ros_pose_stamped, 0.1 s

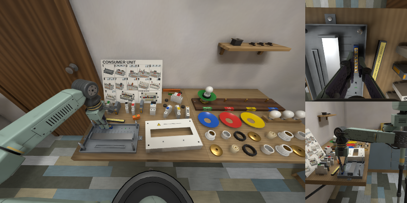R 575 267 38, 0 0 -100, 100 0 0, 7. Base. Head 0 42. Camera 240 0 517, 74 0 -67, 0 -100 0
pose: {position: {x: 0.5745, y: 0.2671, z: 0.0381}, orientation: {x: 0.708, y: 0.706, z: 0.000, w: 0.000}}
gripper: {position: 0.0072}
base: {forward: 0.0000, left: 0.0000, turn_left: 0.000}
head: {pan: 0.001, tilt: 0.734}

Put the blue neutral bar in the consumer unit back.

pose: {position: {x: 0.5735, y: 0.2671, z: 0.0341}, orientation: {x: 0.708, y: 0.706, z: 0.000, w: 0.000}}
gripper: {position: 0.0003}
base: {forward: -0.0001, left: -0.0001, turn_left: 0.000}
